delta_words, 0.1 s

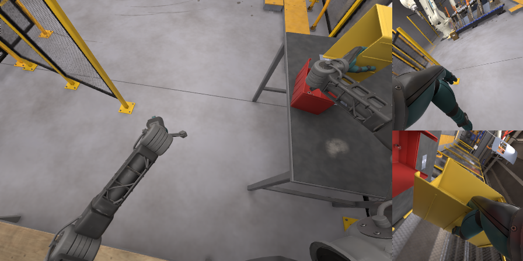R 648 463 469, 97 8 -25, 26 -16 95, 0, tips 15 37 124, 21 48 125, 5 50 123, -13 51 121. L -141 650 275, 0 100 0, 38 0 -92, 96, tips 15 12 123, 21 -106 124, 4 -106 125, -13 -107 122. Base. Camera 752, 0 91 41, 100 0 0

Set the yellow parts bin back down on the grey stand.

R right 19 up 9 near 2 tipaway 2 tipleft 9t508542475i498479489m500491495r502491496 L right 1 B500500500
